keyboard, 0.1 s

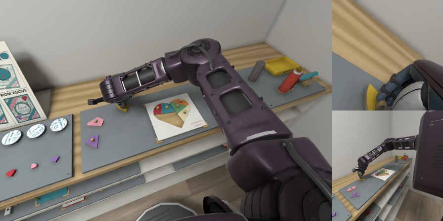R -183 493 415, 0 100 0, -15 0 99, 4, tips 13 29 104, 20 46 105, 5 46 106, -8 34 50, -18 34 45. Base. Head -22 52. Camera 528, 0 79 61, 100 0 0

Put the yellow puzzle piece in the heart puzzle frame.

> d1 r3 x4
